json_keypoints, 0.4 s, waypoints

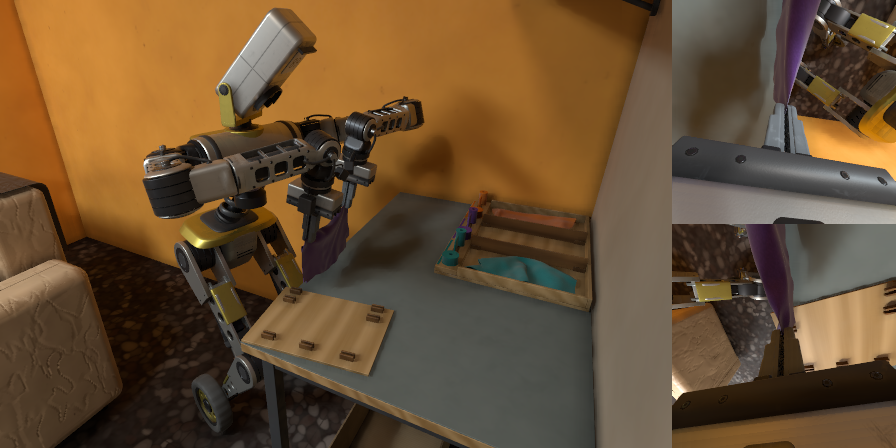R 360 -58 893, -17 -6 -98, 92 33 -18, 3. L 285 138 893, -17 -6 -98, -93 -33 18, 3. Base. Camera 992 -586 1321, -65 63 -44, 70 72 -1
{"right": {"points": [380.6, -51.6, 1011.4, 349.0, -62.1, 895.5, 370.4, -54.4, 891.3]}, "left": {"points": [305.5, 145.0, 1011.1, 274.5, 134.5, 895.1, 295.5, 142.1, 891.1]}, "base": [0.0, 0.0, 0.000]}

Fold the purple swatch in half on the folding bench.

{"right": {"points": [362.2, -12.5, 1011.2, 326.3, -24.7, 896.6, 349.4, -15.3, 891.2]}, "left": {"points": [293.0, 186.4, 1013.3, 258.0, 174.8, 898.4, 280.9, 184.1, 893.3]}}
